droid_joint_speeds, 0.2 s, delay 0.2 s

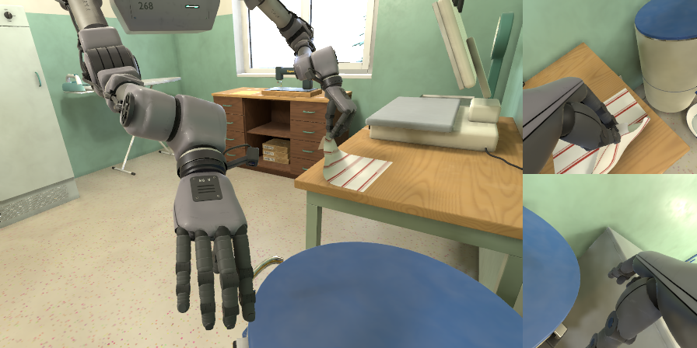R joints 41 -7 46 153 40 -160, 732 -116 873, 22 -13 -97, 97 -11 23, 96, tips 15 -12 123, 26 105 124, 5 106 125, -16 106 122, -40 102 103. L joints -43 55 130 20 -53 66, 302 386 891, -11 -24 -97, -92 -34 19, 0, tips 14 -39 126, 21 -51 126, 5 -49 127, -11 -47 122, -28 -48 109. Torso joints 521. Base. Camera 1012 -196 1136, -83 40 -38, 44 90 -4

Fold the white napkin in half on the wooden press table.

[-0.01, -0.02, 0.00, -0.03, 0.00, 0.03, 0.00, 0.000, 0.000, 0.000, 0.000, 0.000, 0.000, 0.000, 0.000, 0.000, 0.000, 0.000, 0.000, 0.000, 0.000, 0.000, 0.61, -0.47, -0.30, 0.12, -0.69, -0.71, 1.00, 0.000, 0.000, 0.000, 0.000, 0.000, 0.000, 0.000, 0.000, 0.000, 0.000, 0.000, 0.000, 0.000, 0.000, 0.000, 0.001, 0.000, 0.000, 0.00]
